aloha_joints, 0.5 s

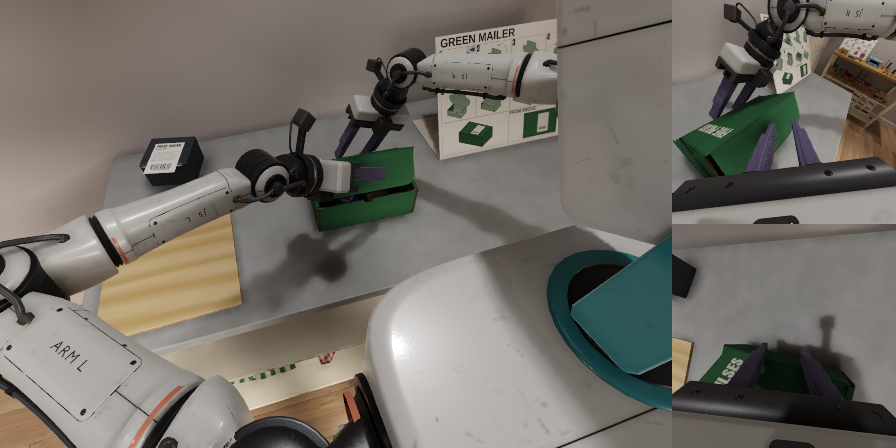R joints 97 9 -113 50 -63 54 36, 666 -16 75, 25 33 -91, 3 -94 -34, 61. L joints 93 50 -101 115 -86 22 20, 496 0 167, 34 -79 -51, -74 -55 38, 30. Torso joints 332. Base. Camera 43 195 624, 60 -16 -78, -29 -96 -3
[1.626, 0.865, -1.766, 1.998, -1.508, 0.379, 0.351, 0.23, 1.688, 0.149, -1.967, 0.872, -1.098, 0.950, 0.620, 0.47, 0.332, 0.000, 0.000, 0.000]

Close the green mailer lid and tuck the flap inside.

[1.112, 0.915, -1.449, 2.087, -2.550, 0.278, 0.685, 0.24, 1.690, 0.148, -1.979, 0.873, -1.086, 0.945, 0.617, 0.47, 0.332, 0.000, 0.000, 0.000]
